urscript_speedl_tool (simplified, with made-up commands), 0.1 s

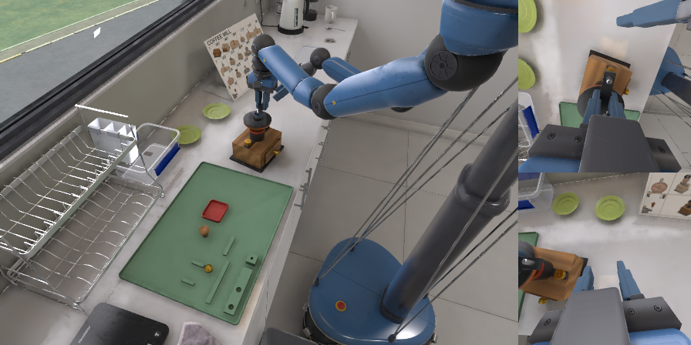R 83 713 1149, -65 75 13, 20 0 98, 44. L 18 679 1017, 0 100 0, 92 0 -40, 17. Base. Camera 1737, 1 71 70, 100 -1 0

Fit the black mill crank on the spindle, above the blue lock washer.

right: speedl(in_tool([0.000, 0.000, 0.000, 0.00, 0.00, 0.00]), a=5)
right: rq_move(136)
left: speedl(in_tool([0.000, 0.003, -0.001, -0.07, -0.02, 0.10]), a=5)
left: rq_move(255)
set_base([0.000, 0.000, 0.00])
